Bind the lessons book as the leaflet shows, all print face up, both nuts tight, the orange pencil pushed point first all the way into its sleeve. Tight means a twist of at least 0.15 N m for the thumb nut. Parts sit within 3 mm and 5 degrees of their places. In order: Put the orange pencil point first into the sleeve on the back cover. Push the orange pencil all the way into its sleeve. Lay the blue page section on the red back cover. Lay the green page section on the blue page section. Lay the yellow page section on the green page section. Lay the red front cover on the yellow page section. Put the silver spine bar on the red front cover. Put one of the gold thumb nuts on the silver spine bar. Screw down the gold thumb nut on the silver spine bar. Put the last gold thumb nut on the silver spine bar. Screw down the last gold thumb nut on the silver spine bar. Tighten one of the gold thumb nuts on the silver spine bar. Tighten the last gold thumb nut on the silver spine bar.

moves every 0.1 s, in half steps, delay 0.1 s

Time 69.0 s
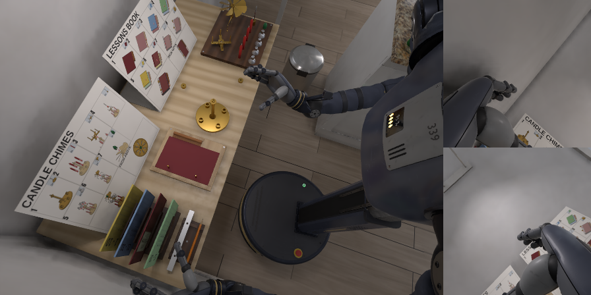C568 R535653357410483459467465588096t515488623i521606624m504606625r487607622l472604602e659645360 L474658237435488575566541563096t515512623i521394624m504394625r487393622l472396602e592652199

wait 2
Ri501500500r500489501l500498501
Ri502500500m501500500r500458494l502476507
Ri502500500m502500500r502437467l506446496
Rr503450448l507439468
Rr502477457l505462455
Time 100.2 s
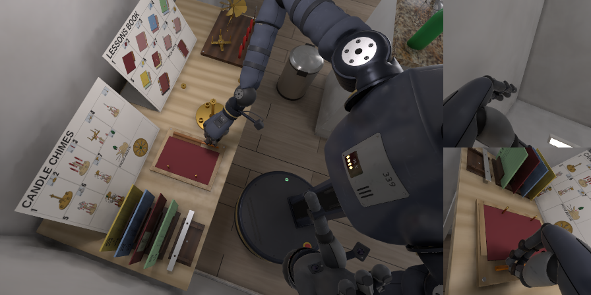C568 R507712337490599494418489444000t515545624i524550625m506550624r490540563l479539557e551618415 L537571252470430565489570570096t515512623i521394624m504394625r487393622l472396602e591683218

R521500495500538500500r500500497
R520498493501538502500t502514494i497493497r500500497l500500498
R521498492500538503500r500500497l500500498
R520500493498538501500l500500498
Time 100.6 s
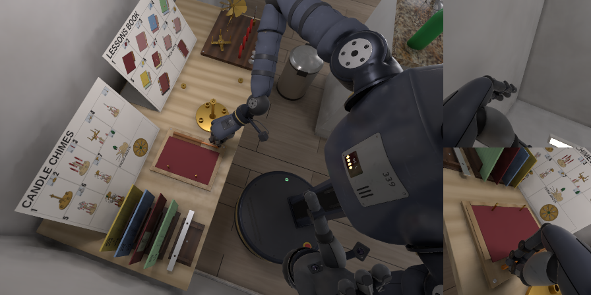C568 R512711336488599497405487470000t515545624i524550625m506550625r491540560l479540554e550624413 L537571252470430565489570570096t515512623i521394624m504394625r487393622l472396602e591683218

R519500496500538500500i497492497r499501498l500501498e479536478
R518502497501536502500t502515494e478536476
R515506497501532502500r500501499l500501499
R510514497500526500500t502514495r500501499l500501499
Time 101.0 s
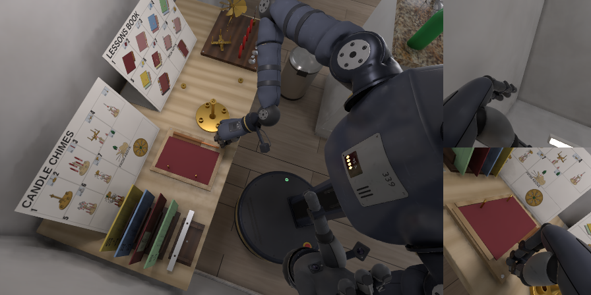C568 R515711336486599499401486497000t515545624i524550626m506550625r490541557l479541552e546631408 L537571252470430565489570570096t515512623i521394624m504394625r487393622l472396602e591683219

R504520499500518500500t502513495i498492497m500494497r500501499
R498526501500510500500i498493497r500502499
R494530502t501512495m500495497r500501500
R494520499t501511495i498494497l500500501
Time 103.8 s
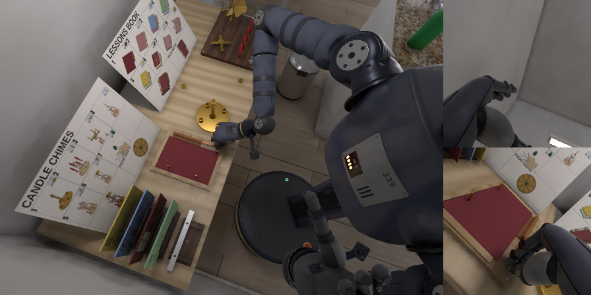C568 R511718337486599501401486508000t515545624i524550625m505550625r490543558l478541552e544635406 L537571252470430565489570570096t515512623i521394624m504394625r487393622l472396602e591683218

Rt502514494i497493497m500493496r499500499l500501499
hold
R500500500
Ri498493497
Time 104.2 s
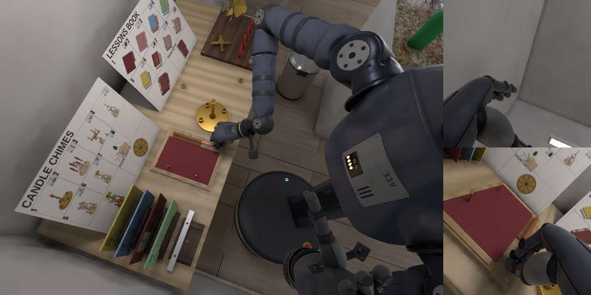C568 R511718337486599501401486508000t515545624i524550625m506550625r490542557l478542552e544635406 L537571252470430565489570570096t515512623i521394624m504394625r487393622l472396602e591683218

Ri498492497
Rr500501499
hold
Rt501513495i497493497m500494497
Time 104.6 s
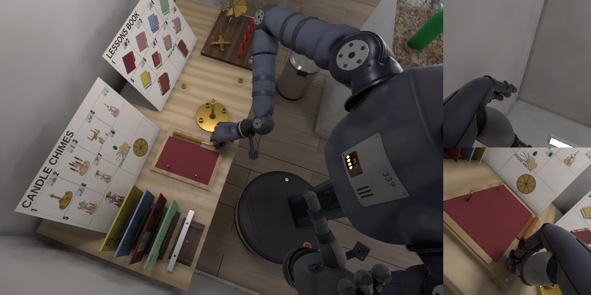C568 R511718337486599501401486508000t515546623i525550625m506550625r489543556l478542552e544635406 L537571252470430565489570570096t515512623i521394624m504394625r487393622l472396602e591683218

Rt501512495
hold
Rt501512495i498494497r500499500
Rr500499501
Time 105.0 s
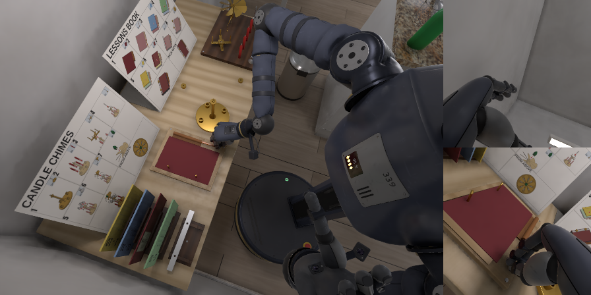C568 R511718337486599501401486508000t515545624i524550625m507550625r490543556l478542552e544635406 L537571252470430565489570570096t515512623i521394624m504394625r487393622l472396602e591683218

Rt501513495i498493497
Rt501514494i497492497
Rr500501499
Rt501513495
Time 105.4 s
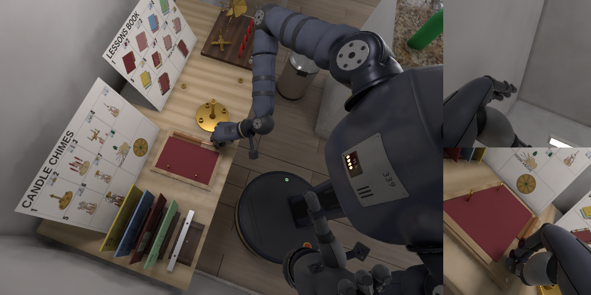C568 R511718337486599501401486508000t515545624i524550625m507550625r490542557l478542552e544635406 L537571252470430565489570570096t515512623i521394624m504394625r487393622l472396602e591683218

Ri498493497
Rt501512495m499494497
Rr500500501
hold
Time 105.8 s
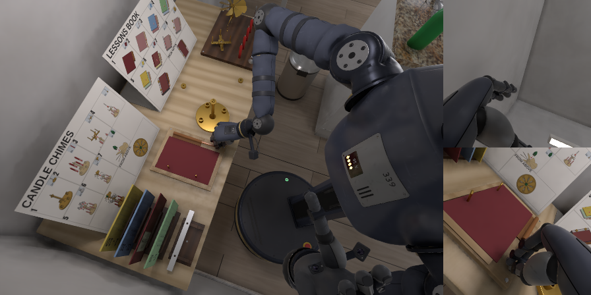C568 R511718337486599501401486508000t515545624i524550625m506550625r490543556l478542552e544635406 L537571252470430565489570570096t515512623i521394624m504394625r487393622l472396602e591683218

Rt501513495
Ri497493497r500500499
Rr500500499
hold
hold
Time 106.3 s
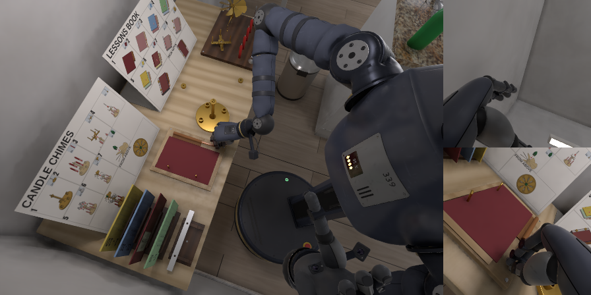C568 R511718337486599501401486508000t515545624i524550625m506550625r490543557l478542552e544635406 L537571252470430565489570570096t515512623i521394624m504394625r487393622l472396602e591683218

hold
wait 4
R500498503
R506490501
R508480497
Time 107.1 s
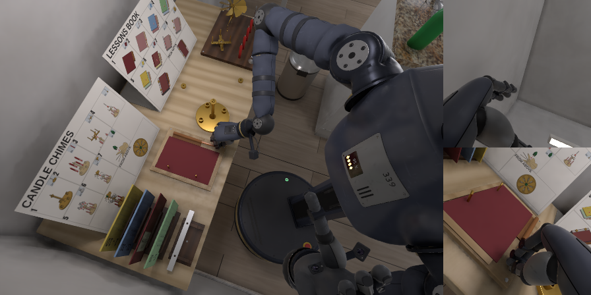C568 R511717337486599501401486508000t515546624i524551625m506550625r490543557l478542551e545635406 L537571252470430565489570570096t515512623i521394624m504394625r487393622l472396602e591683218

R500464483496502501500t501506497i499498499m500499498r500499502l500500501
R486452471492504503500t500493500i501508501m500508500r500497504l501497503
R472440458488506504500t500484501i502512500m500514500r500499506l501498506
R461434449485506503500t500484501i501509499r500499504l500499504
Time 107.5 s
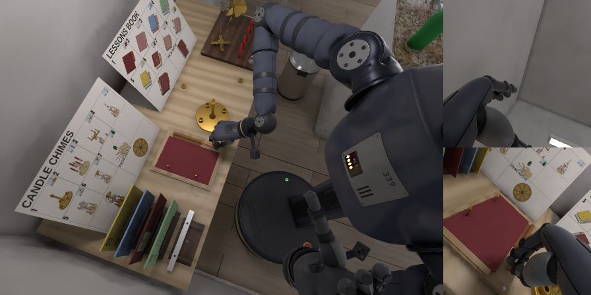C568 R508708332484599496402485512002t515540624i524557626m506557625r490541561l479539555e543634406 L537571252470430565489570570096t515512623i521394624m504394625r487393622l472396602e591683218

R451432442485506503500i499508500l500500502
R445434441485508503500r500500502l500500502e456500470
R441442439485508503500r500500502
R440450437484508505500r500500502
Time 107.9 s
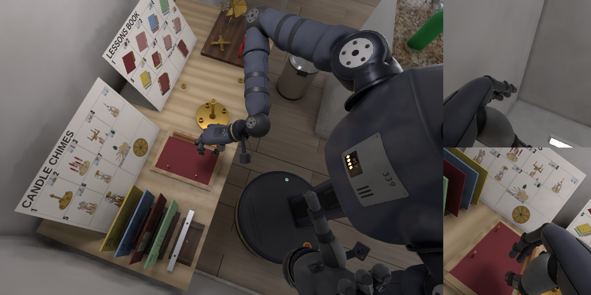C568 R497694319481597486403484519020t515529624i524565626m506564625r490541564l478540558e535634400 L537571252470430565489570570096t515512623i521394624m504394625r487393622l472396602e591683219

R431462436485506503500r500500502l501500501
R423470435486506505500
R418474431486506505500e452510441
R418478428486506505500l500500501e453508438
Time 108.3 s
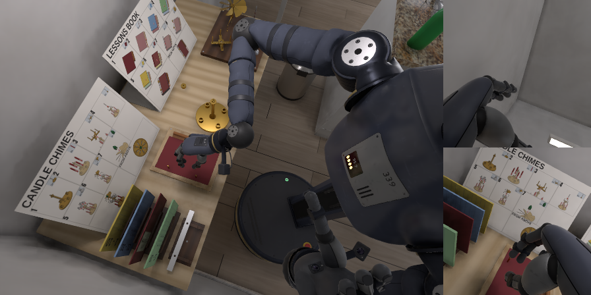C568 R481687304478595477405484525020t515529624i523565626m506564625r490541566l479540559e525637389 L537571252470430565489570570096t515512623i521394624m504394625r487393622l472396602e591683219

R418478428486506505500e457508437
R419480433486508505500e461508437
R419482433485508503500r500499500
R421486431485506503500
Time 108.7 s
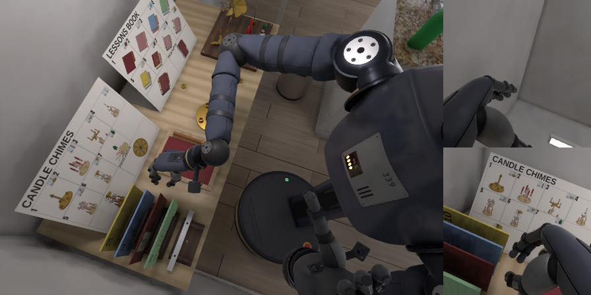C568 R463682289474591468406484532020t515529624i523565626m506564625r490541566l479539560e517639375 L537571252470430565489570570096t515512623i521394624m504394625r487393622l472396602e591683219

R424486429486506505500
R431490429489506505500e473504426
R450502430491506504500e480504428
R466512436491504504500e489510437
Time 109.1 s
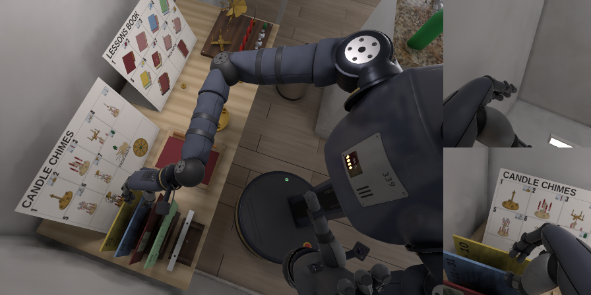C568 R448680273470588462408485537020t515529624i523565626m506564625r490540566l479539560e511640359 L537571252470430565489570571096t515512623i521394624m504394625r487393622l472396602e591683219

R481516450492504503500
R490514465494502502500
R497506482
hold
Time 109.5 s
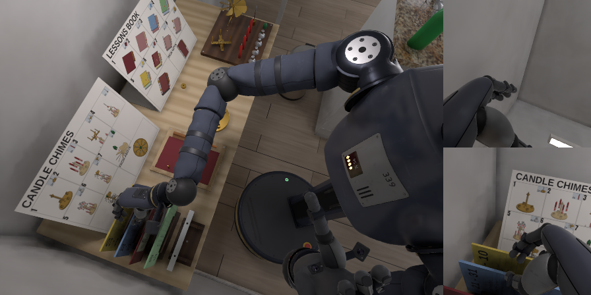C568 R445683265469585458409486539020t515529624i523565626m506564625r490540566l479539560e511642351 L537571252470430565489570570096t515512623i521394624m504394625r487393622l472396602e591683219

R501500502
hold
R500500500
hold
R500504500
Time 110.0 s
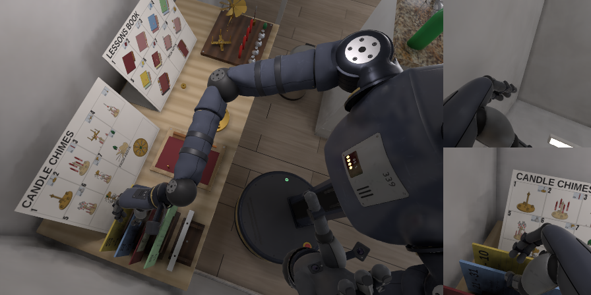C568 R445683265469585458409486539020t515529624i523565626m506564625r490540566l479539560e511642351 L537571252470430565489570570096t515512623i521394624m504394625r487393622l472396602e591683218

R501514502
R501528504
R498536504501500502500
R498538504
